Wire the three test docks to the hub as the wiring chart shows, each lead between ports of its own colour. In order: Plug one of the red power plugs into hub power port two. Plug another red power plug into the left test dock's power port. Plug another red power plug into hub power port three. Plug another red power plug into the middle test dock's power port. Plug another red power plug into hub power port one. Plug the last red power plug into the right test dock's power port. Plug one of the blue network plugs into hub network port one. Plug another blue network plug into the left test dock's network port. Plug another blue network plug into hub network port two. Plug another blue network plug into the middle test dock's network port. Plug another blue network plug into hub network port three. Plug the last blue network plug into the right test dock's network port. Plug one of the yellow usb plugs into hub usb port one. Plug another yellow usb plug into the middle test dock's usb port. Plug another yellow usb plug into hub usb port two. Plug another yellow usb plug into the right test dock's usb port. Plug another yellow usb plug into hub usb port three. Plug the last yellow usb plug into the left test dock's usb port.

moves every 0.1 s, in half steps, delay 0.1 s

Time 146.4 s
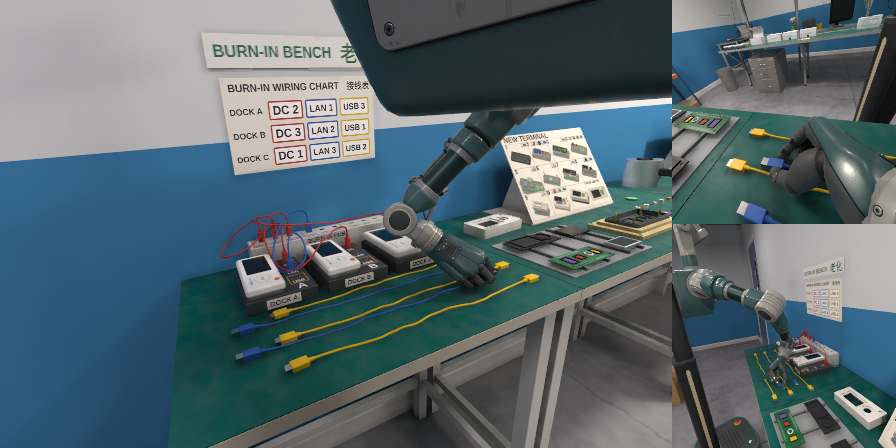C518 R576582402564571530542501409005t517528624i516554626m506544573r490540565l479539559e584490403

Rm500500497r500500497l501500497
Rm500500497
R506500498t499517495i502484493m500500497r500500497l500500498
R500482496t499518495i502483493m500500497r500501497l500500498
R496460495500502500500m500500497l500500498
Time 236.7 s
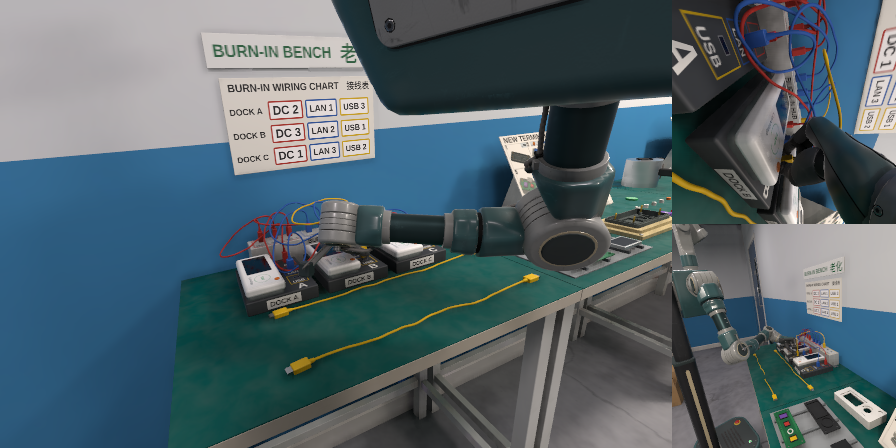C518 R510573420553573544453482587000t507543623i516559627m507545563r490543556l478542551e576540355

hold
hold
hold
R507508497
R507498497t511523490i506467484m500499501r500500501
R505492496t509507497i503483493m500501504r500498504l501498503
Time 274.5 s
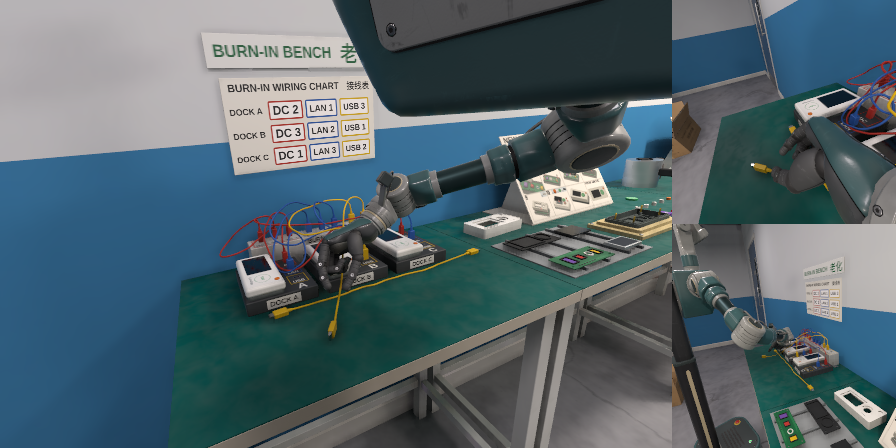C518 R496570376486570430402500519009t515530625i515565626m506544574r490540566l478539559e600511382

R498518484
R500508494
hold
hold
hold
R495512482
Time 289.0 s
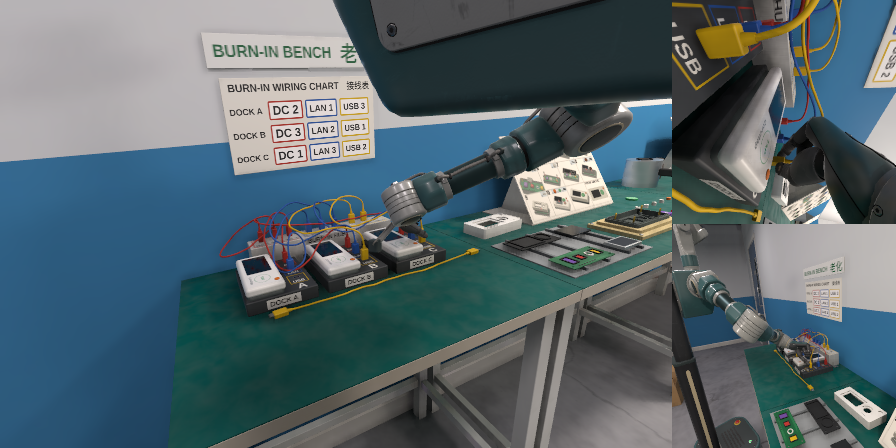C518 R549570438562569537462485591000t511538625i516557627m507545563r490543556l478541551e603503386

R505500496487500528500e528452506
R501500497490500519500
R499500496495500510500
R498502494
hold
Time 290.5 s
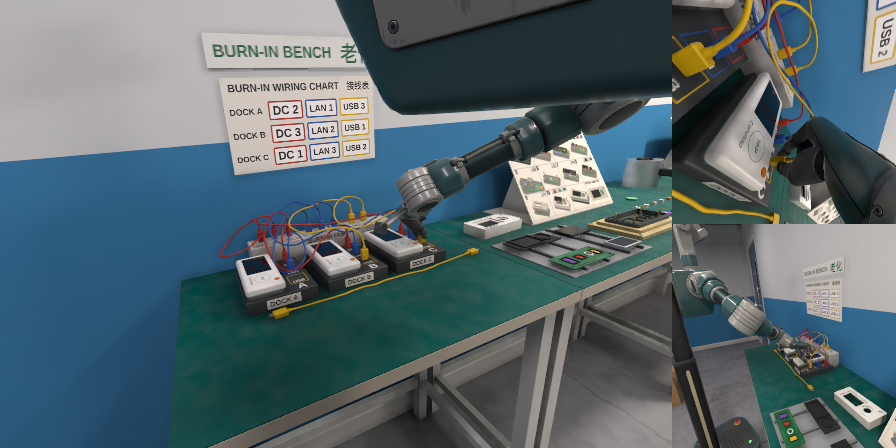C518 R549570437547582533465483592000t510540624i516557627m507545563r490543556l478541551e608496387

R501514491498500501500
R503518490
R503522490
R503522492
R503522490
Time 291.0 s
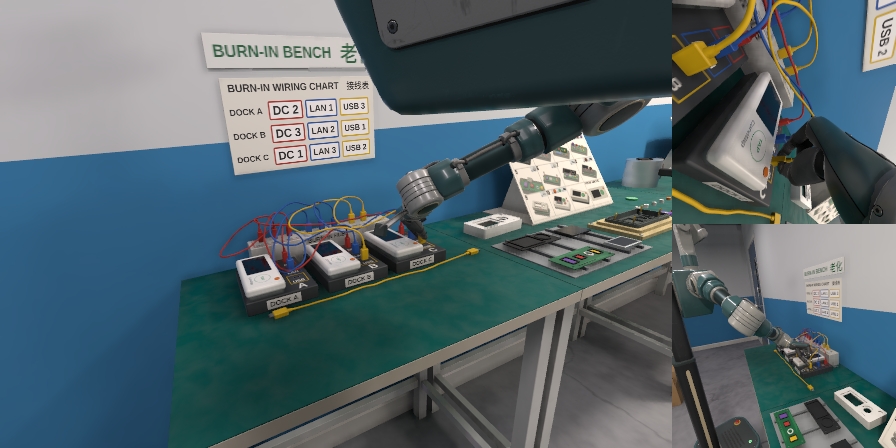C518 R549571437547582534465482592000t509541624i516558627m507545563r490543556l478541551e608496386

hold
hold
R503514490
hold
hold
R502506493t509528487i506466483m500500501
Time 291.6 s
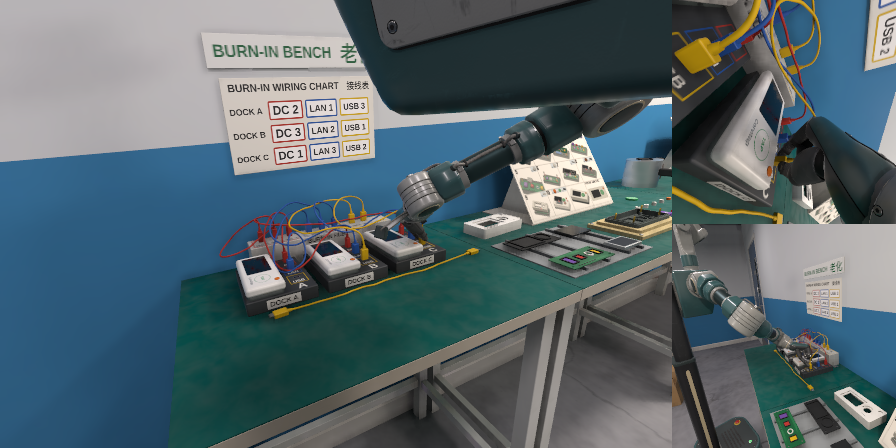C518 R549572437547582534465482592000t509541623i516558627m507545563r490543556l478541551e608497386

R500498496t508516494i504478491m500500503r500499504l501500501
R499494498t506497499i500497497m500497507r500496506l501498506
R499490496t506490501i500505499m500497507r500498505l501498507
R492482490t506490501i500506499m500499507r500499504
R484468487t504492501i500505499r500500504l500500503
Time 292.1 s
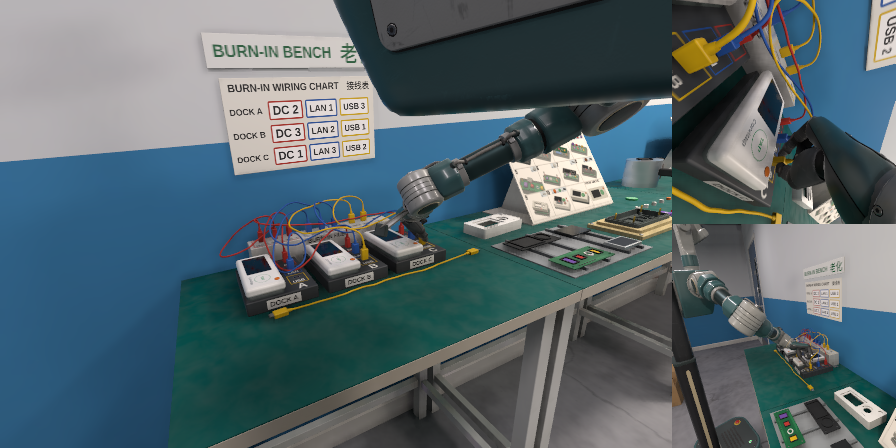C518 R549571437547582532465484592000t513536624i516559626m507543569r490540561l479539556e608496387

R474444482494504500500t501497500l500500502
R469422480485506499500t499499500i499501500m500501501
R478420483470494501500r500500501
R496432489460480502500i499501501
R509448495454470503500
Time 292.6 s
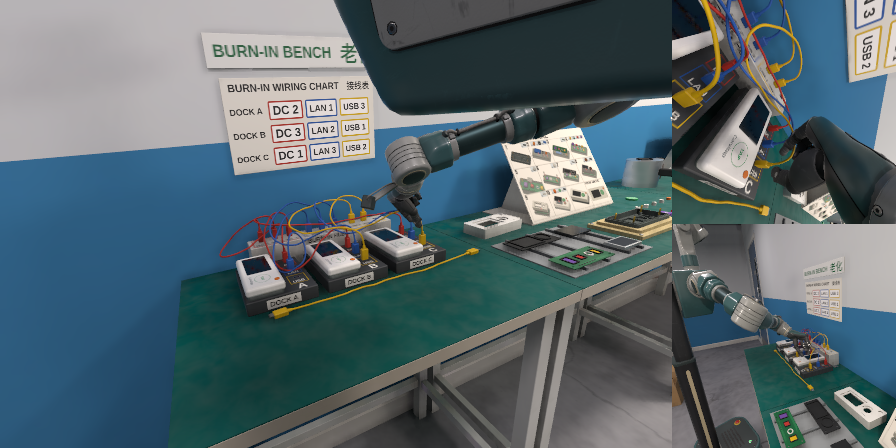C518 R543557433547585523465494593010t515529625i515564625m507544574r490540565l479539560e608490389

R510462498451468500500t500499500i500501500
R509470501450468493500
R507472502452468486500t500498500i500501500
R509474501454466481500
R513480499457462478500i500502500
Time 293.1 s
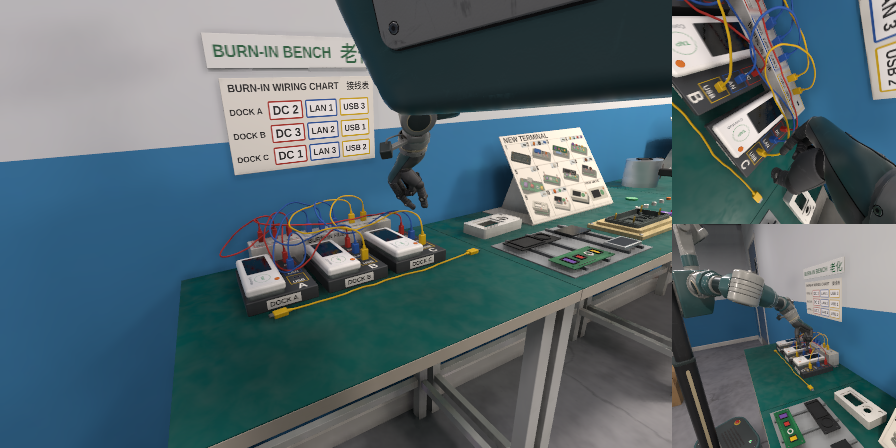C518 R546548432548588499443532576011t515528625i515565626m507544574r490540566l479539560e613472391

R516484498462458478500
R518488495467456476500t500499500
R519490495472454477500
R521492492476452477500
R523494493480450482500
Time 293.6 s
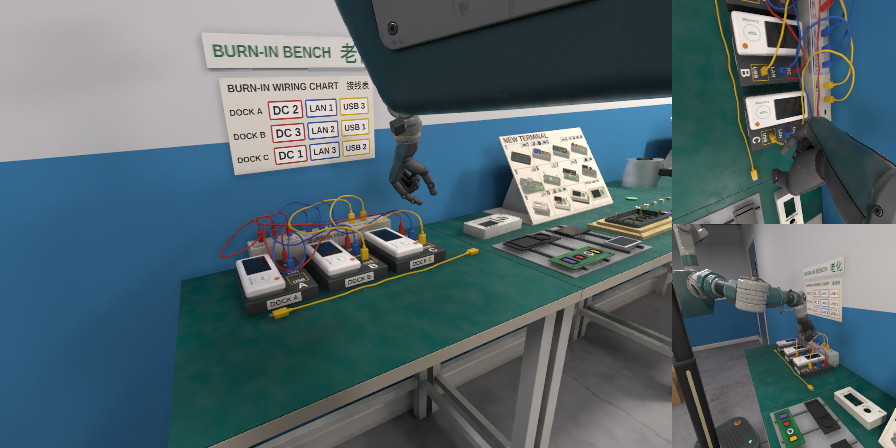C518 R550543432566575493432563536014t515527625i515567626m507544574r490540566l479539560e608478393

R524496491482448486500
R526498490483446489500
R526498490483444494500
R528500489480442499500
R528504489479442502500
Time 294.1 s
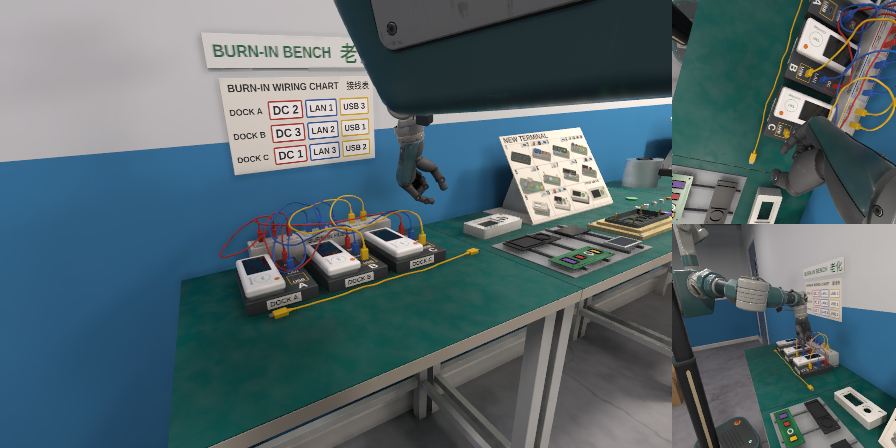C518 R557542431572567515433574492014t515526625i515567626m507544574r490540566l479539560e609477393

R527508492475442503500
R525510493472442504500
R524510495468444506500
R522512496466444507500
R520516497463444504500
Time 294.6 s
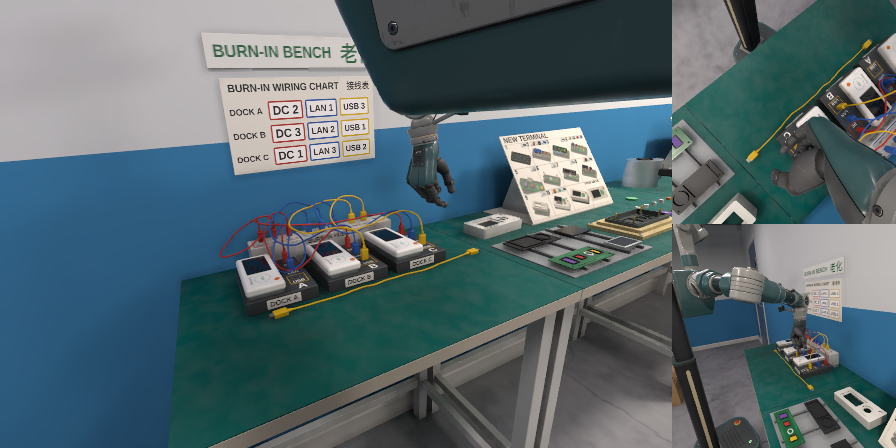C518 R563545430557575532447564445014t515526625i515567626m507544574r490540566l479539560e613470392

R516518496461446500500
R512520498460446496500
R510522498461448493500
R508524499462448489500
R510526498464448484500
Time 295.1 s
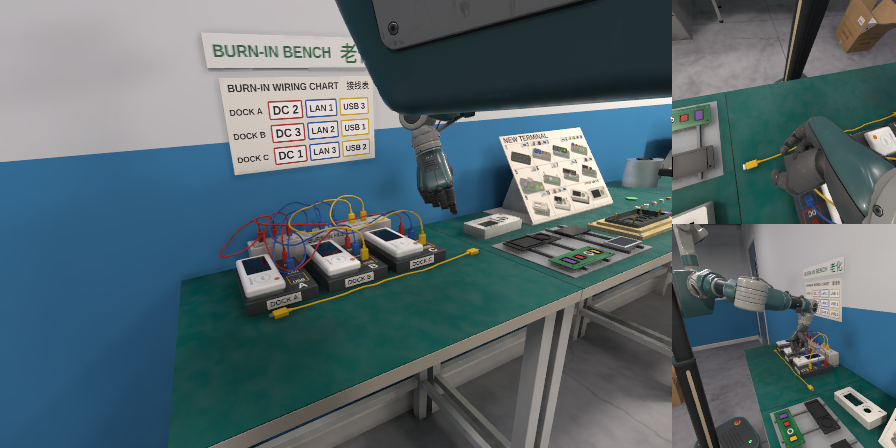C518 R566550430542586528483538409014t515526625i515567626m507544574r490540566l479539560e608479393

R507526497468450478500e451548517
R507528497473450474500e451530519
R510536498479450474500e454518520
R515546499484454476500e460512518
R523558504488468481500e466516511
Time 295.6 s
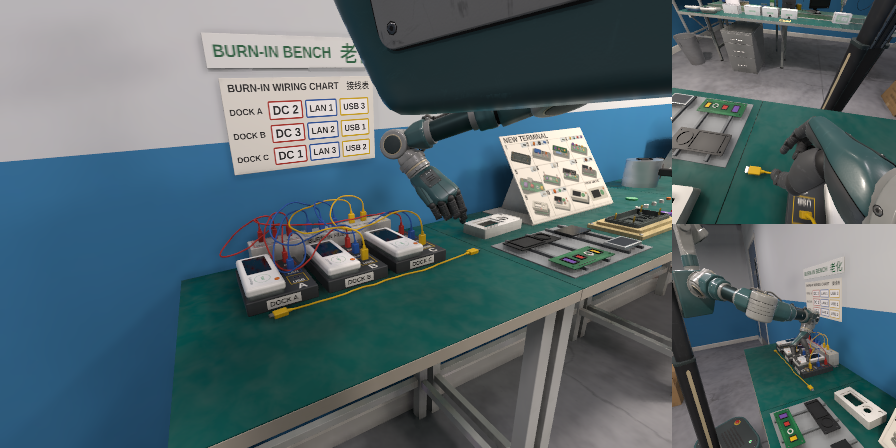C518 R569558430547585524530510405014t515526625i515567626m507544574r490540566l479539560e597489398

R527562509491484486500e470524505
R525554510495494493500
R515540507
R510520503
R503508497
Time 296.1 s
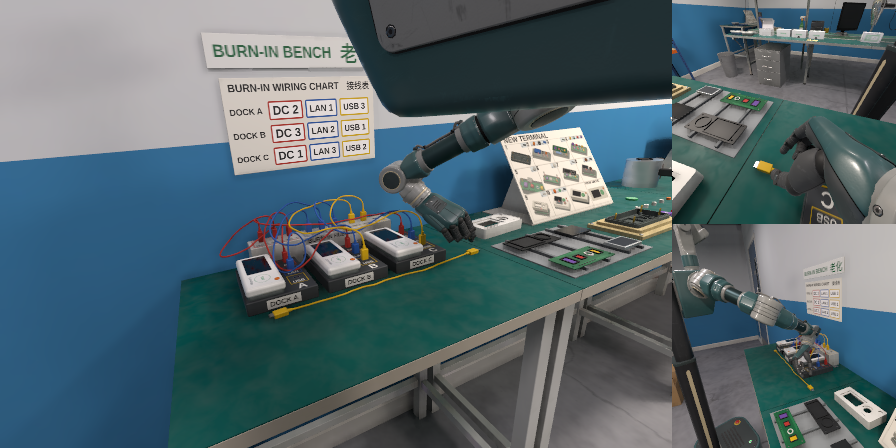C518 R575572433551582525545500411014t515526625i515567626m507544574r490540566l479539560e590493399

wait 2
R499498498
hold
R502500499
R509512501
R517526506
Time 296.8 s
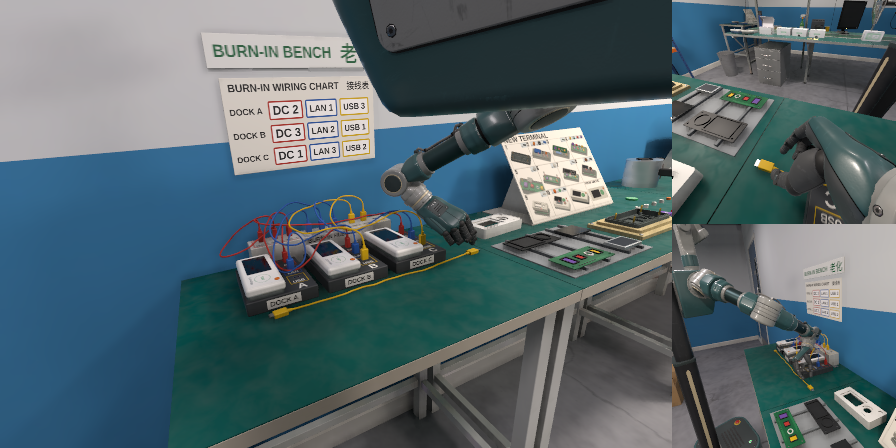C518 R575573433551582526545500411014t515526625i515567626m507544574r490540566l479539560e590494399

R522534507
R522534507
R517530504
R510524503
R504514500
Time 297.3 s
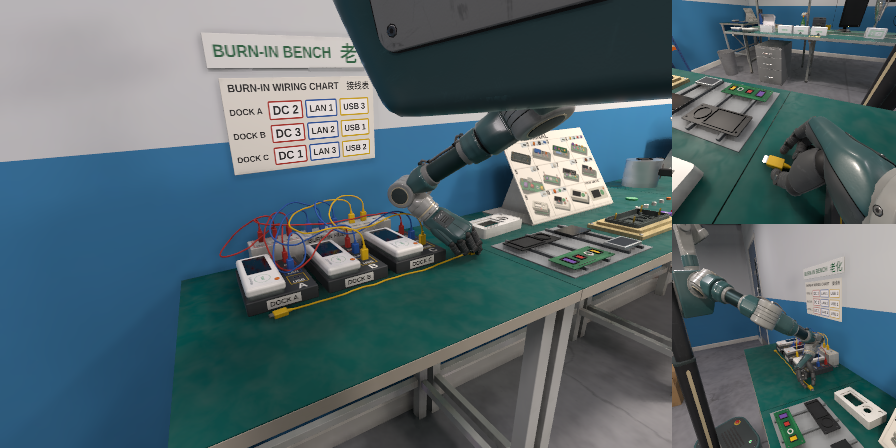C518 R580582435551582525545500411014t515526625i515567626m507544574r490540566l479539560e588497398

R502508499t500503500i500497500
Rt499505500i500495500
hold
Rt499506500i500493500
Rt499507499i500492499
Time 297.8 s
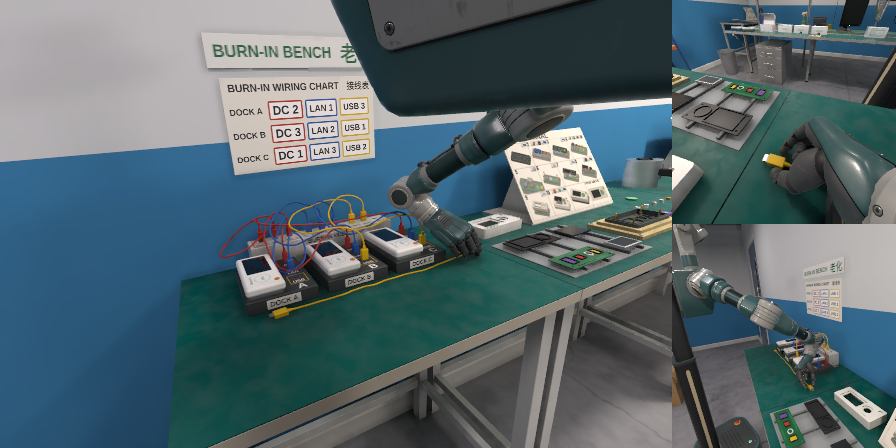C518 R580582435551582526545500411012t516528625i515567626m507544574r490540566l479539560e588498398

Rt499507499i501491499
R503508501t499506500i501490499
hold
R503508503503498501500t499501499i500494498
Rt500505498i501489497l500500499
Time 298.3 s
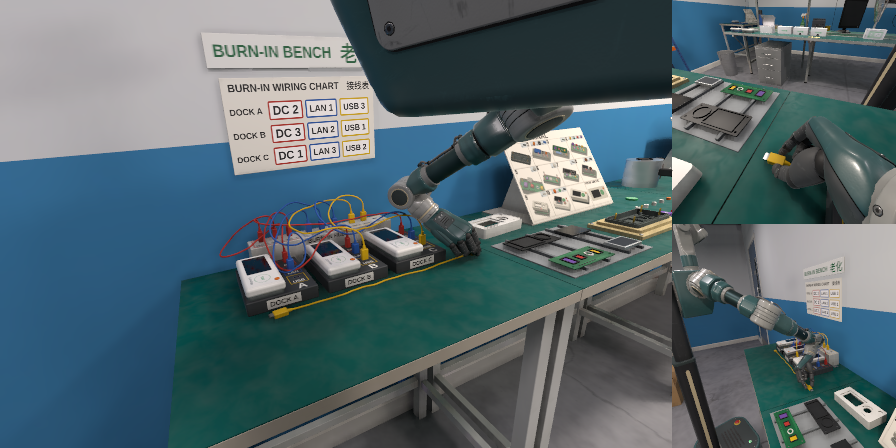C518 R580582435552582525545499410004t516534625i515564627m507544574r490540566l479539560e587498398

Rt500510496i502484495m500500497r500500497l501500497
Rt501513496i503481494
R503504501t501513495i503480493m500500497r500500497
R502488495t501513496i503479493m500500497r500500497l501500498
R507468478501500502500t501514495m500500497l500500498
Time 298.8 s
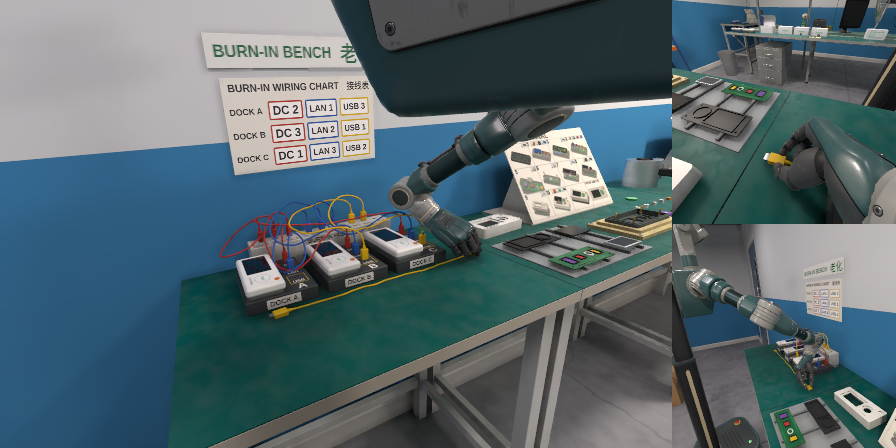C518 R581582435551582525545499411002t515535624i515562626m507544571r490540563l479539557e588498398

R522446446496502501500t502512496i503484495m500500497r500500497l500500498
R537438417491504504500t501509497i502489496m500500497r500500497l500500498
R549442400484510504500t501512496i502488496m500500497l500501498
R552454395481518505500t501514496i502486496m500500497r500501498l500501498
R552470395478528504500t502516495i502485495m500500497l500501498
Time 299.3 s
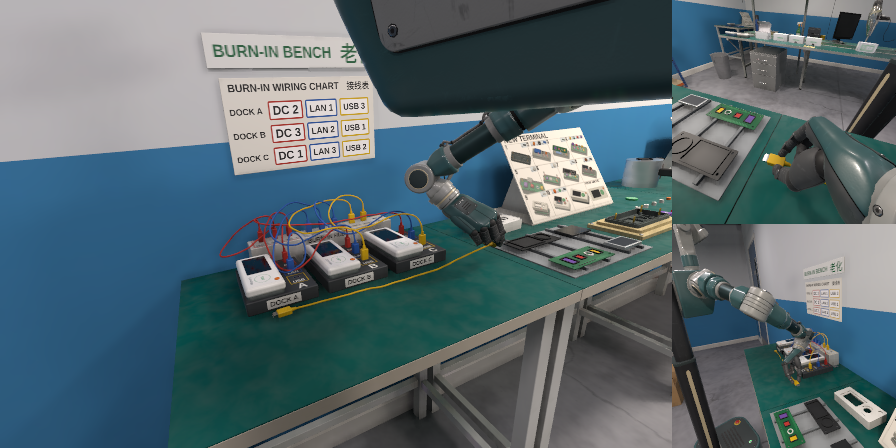C518 R588569418550585517541494409004t515533624i516560626m507544566r491539559l479540553e603486395

R549484398476532505500t502518494i503483494r500501499
R549490398477534507500m500501498r499501499l500501499
R549494398477536507500t502517495l500501499
R551494397479536506500r499501499
R551496397481536507500
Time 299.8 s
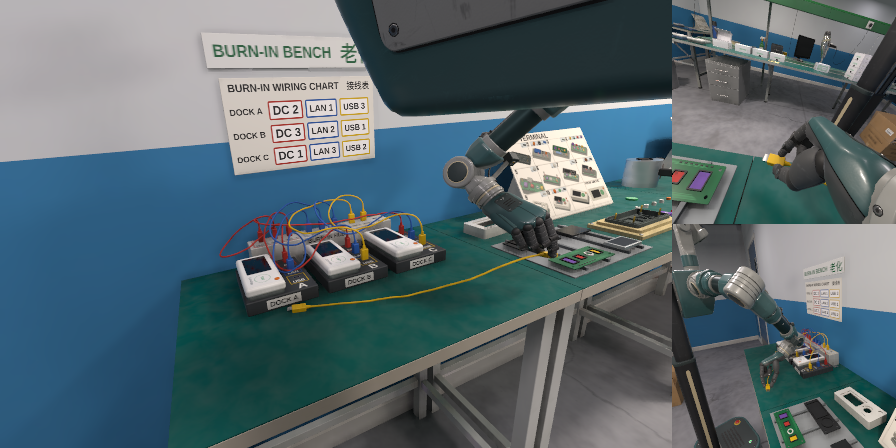C518 R600566391546588487516478404004t515534624i516560626m507545563r490541557l478541551e614472390

R552496395483536506500
R552498395484536504500r500502499
R552496395486534503500
R537486407488532502500
R489462438491524499500
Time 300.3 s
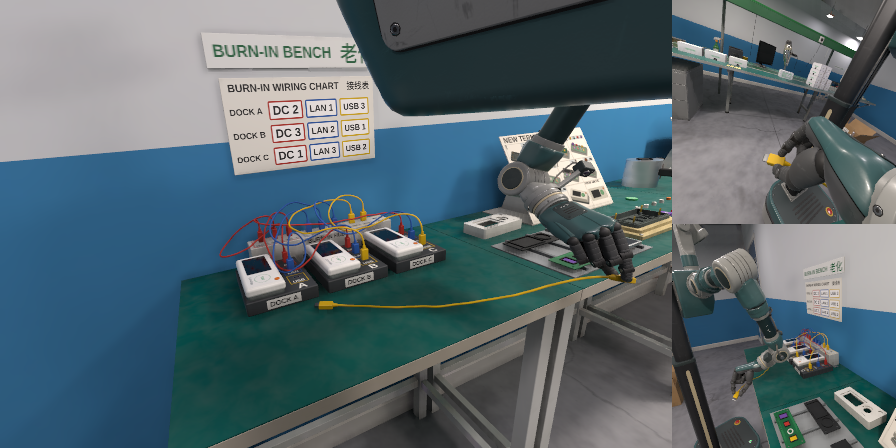C518 R613565364535586463489465407004t515534625i516560626m507545563r490543556l478542551e618460387

R441438473493514498500t503516494i502484494
R408424505496500500500t503514495i502485495
R406422529497488503500i502486495
R417426553499474513500t502516495i502484495e506500493
R429434572500468523500t502518494i502483494
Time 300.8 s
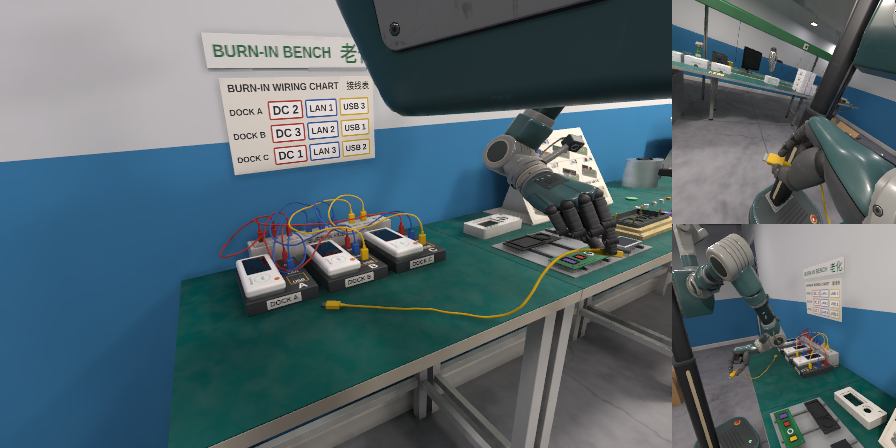C518 R597549362533585459487461409004t516534624i516560626m507545563r490543556l478542551e618451386

R434452590503476529500
R432466601503492531500
R432478607506512532500t501516495
R433486609508524533500
R432494607512534532500
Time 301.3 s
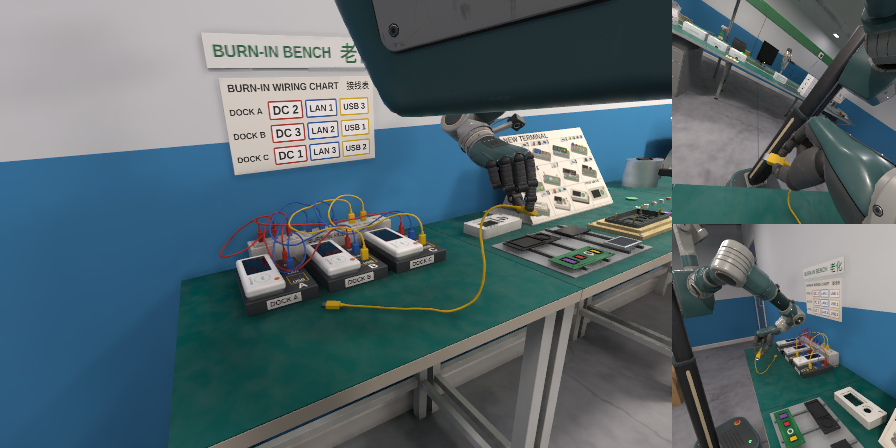C518 R579539387513593465504464407004t516534624i515560626m507545563r490543556l478542551e619455386

R432498607514540531500
R434500607518546531500
R433502605523548532500
R431502599525550531500
R428502596527550530500
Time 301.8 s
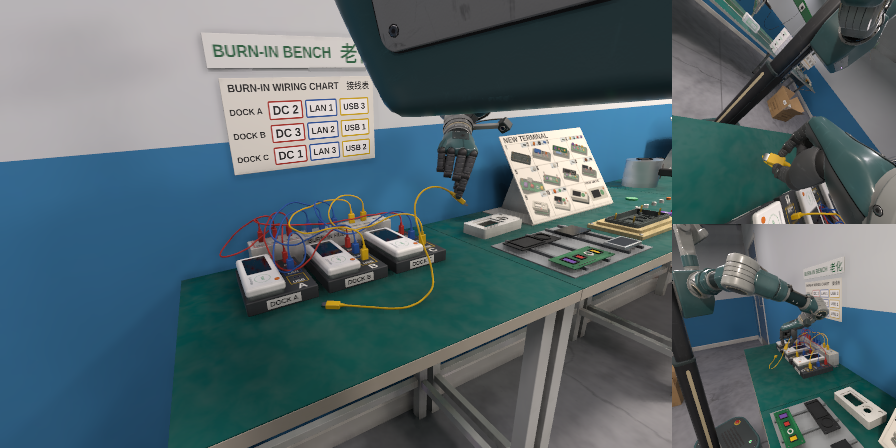C518 R560539415476595481477475406004t516534624i515560626m507545563r490543556l478542551e616463389

R428502596530552529500
R430504597533552530500
R433506599535554529500
R433512599539554528500
R433520599540554527500
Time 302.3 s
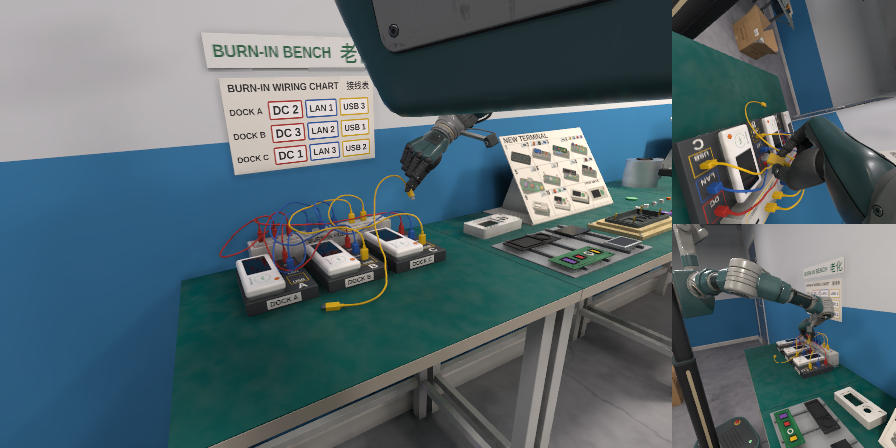C518 R542539442453586521441488420004t516534624i515560626m507545563r490543556l478542551e614466391

R433528594540552525500
R438536584538546520500
R445542568536540516500
R461550545528530511500e482574498
R481556522517520504500e486576491
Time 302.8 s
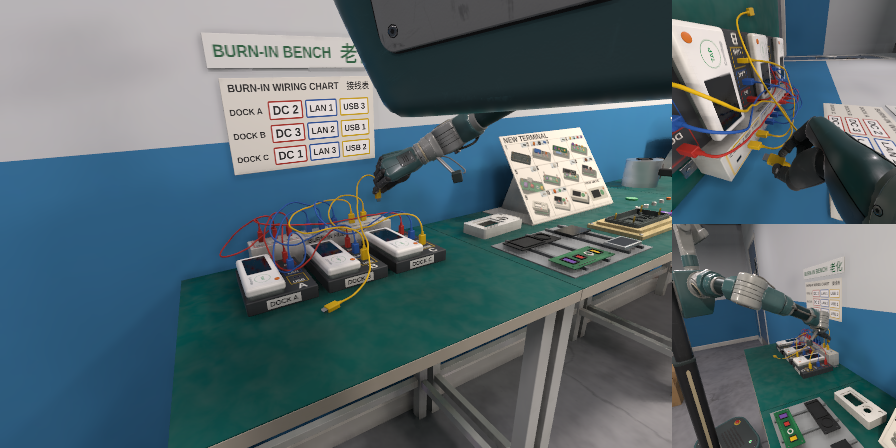C518 R526547466456563563416496446004t516534624i515560626m507545563r490543556l478542551e611475392

R495552508509510501500e487568488
R501542502t501515495i503485495e488554490
R501526497t501510497i502490497e491536493
Rt500509497i501491497e494522496
R499500498m500499501r500500501l500500501
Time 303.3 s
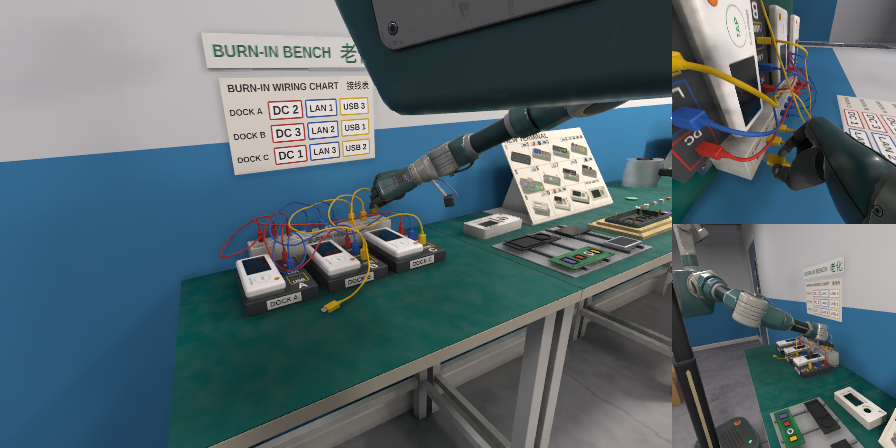C518 R525557468459559569413498451004t516534624i516561626m507545563r490543556l478542551e608489390

hold
hold
hold
R496502495505502502500
R496508495510506505500
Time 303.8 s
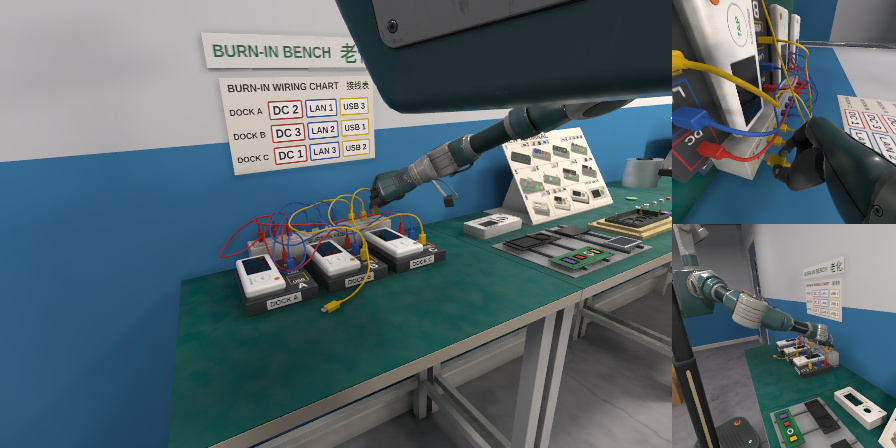C518 R525557468459559570413498451004t515534624i515561626m507544564r490543557l478542552e608490390

R498512494510506503500
R499512496507504502500e499530485
R499510498e494530490
R501512497e493526492
R501506497e494516496
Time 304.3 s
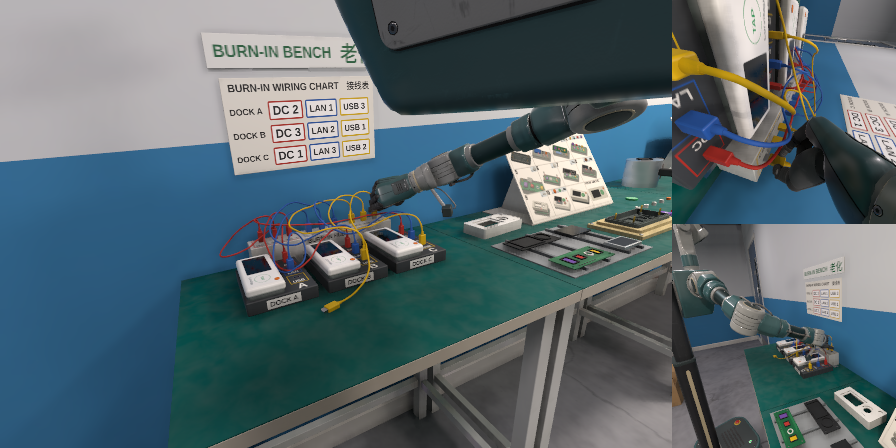C518 R524560468460554574411499454004t515534624i515561626m507544564r490543557l478542552e608496387

R499506498t502510497e496514495
Rt503511497i502488497
R501504497t503513496i502487496
Rt503514496i502485495r500500499l501500499
Rt504515495i503483494m499501499
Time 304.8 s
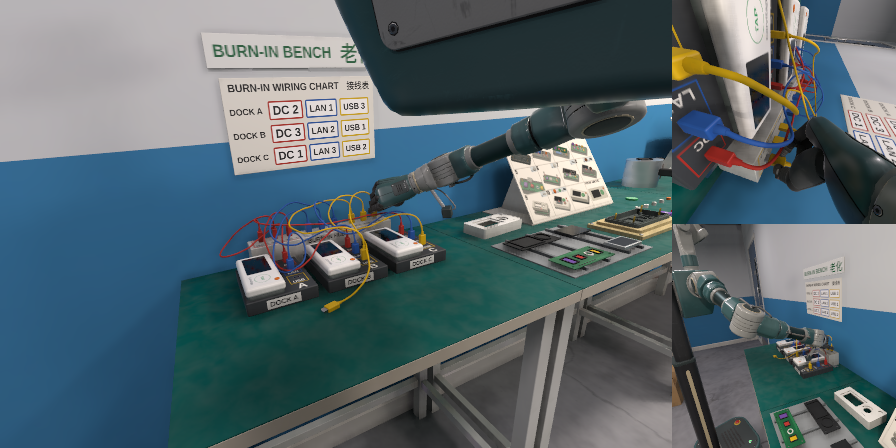C518 R524560468460554574411498454003t514534624i515561626m507544564r490543557l478542552e608498386

Rt504517494i503482494
R501504497500502500500t504522491i504477491
R503510497498512501500t505532486i506468485e502516489
R506516498499520503500t506532485i507467484e503526480
R507522497499516503500e498532479
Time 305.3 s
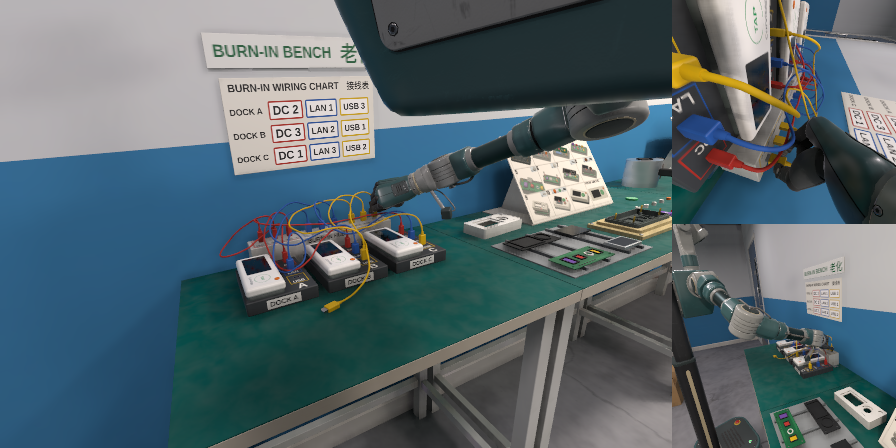C518 R525561468464554576409497458002t514536624i515561626m506545563r490543556l478542551e608498385

R509524501499506503500e492532484
R510524503e491526488
Re493518494
R504514500497502499500t506529487i507465483
hold
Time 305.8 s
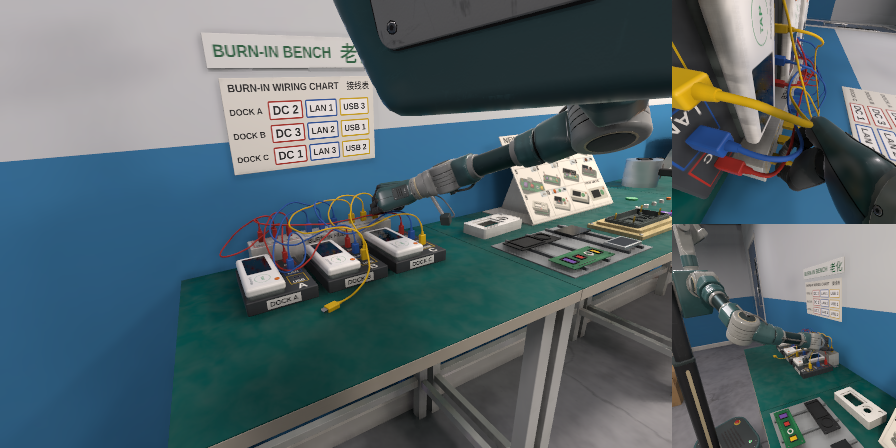C518 R525563468465553577408495462001t513537623i515562626m506545563r490543556l478542551e608504381

hold
R502504499i507464482
R497498497t506525489i506468485m500499501r500500501l500500501
R499496496t504509497i503484494m500499505r500497503l501499503e501500497
R502492495t503495500i500500498m500499506r500497506l501498507e502504493
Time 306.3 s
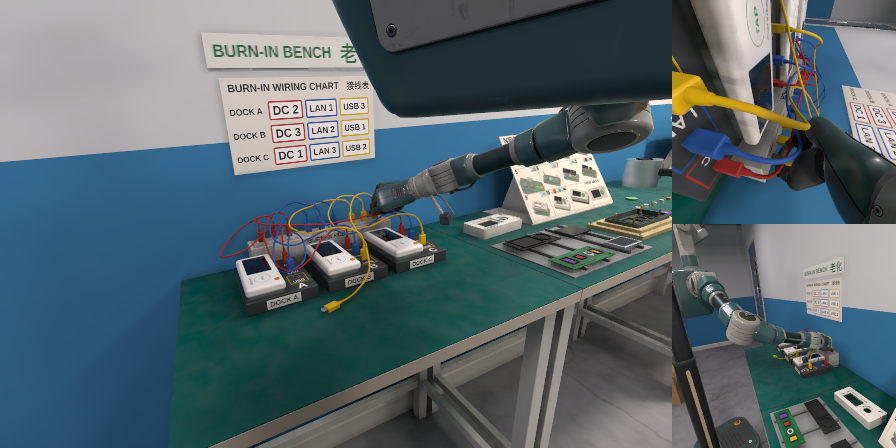C518 R525563468466554577407494463002t513536624i516562626m506545563r490543557l478542551e608504381

R505484490t502491501i499504499m500499509r500499505l500499505e509500490
R508470482t502490501i499504499r500500504l500499503e520490490
R514442469496494500500t500493501i499504500m500500505r500500502l500500502e536468488
R513420456489490498500t500497500i500502500r500500502e545438495
R501414442472498494500t499500500r500500502l500500502e543382524
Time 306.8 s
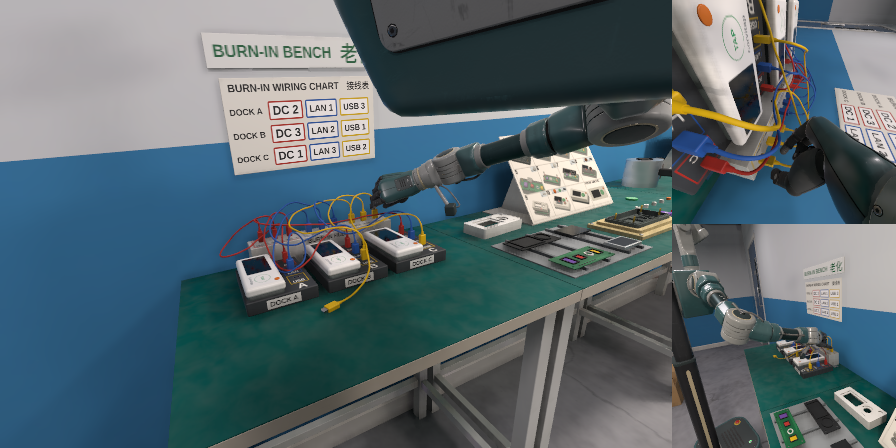C518 R527555464464556575408494461014t515526624i515567625m506544574r490540563l479540558e613501379

R485428428453508490500t500501500r500500502
R473452425440514489500r500500502
R470472426437518492500
R473482429436522495500
R474486431437526496500t500499500
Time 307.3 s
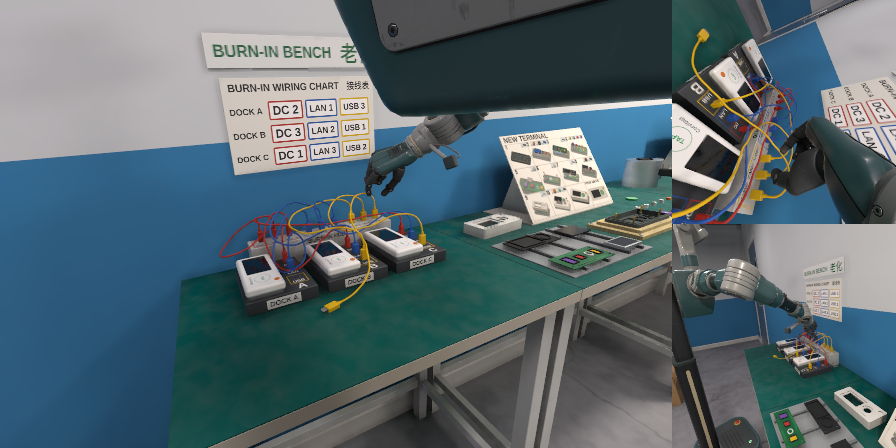C518 R523543446475585546405486474013t515527624i515567625m506544574r490540566l478540559e616466389

R475492428439530498500
R474494426442534499500
R473498425445536497500
R472498427448538498500
R474502426451538500500
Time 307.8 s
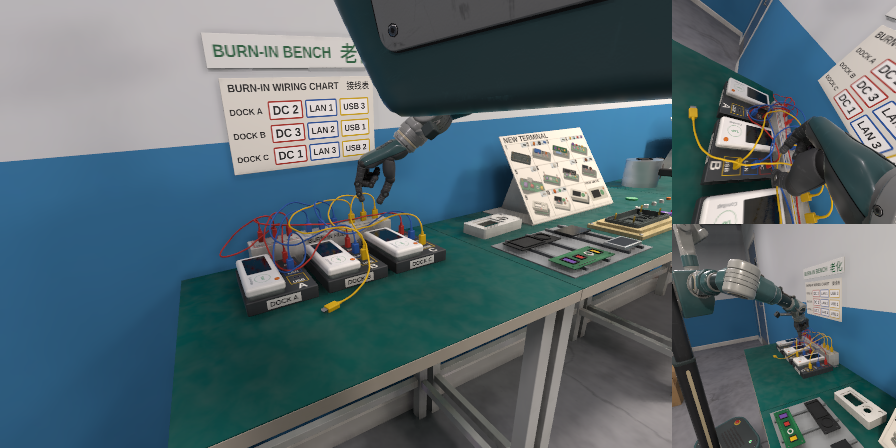C518 R517542426483599504402483509014t515526624i515567625m506544574r490540566l478540559e615466389

R477508428453540501500
R477512429458540501500
R477516429462540502500
R478522431465540503500
R479532433468542506500
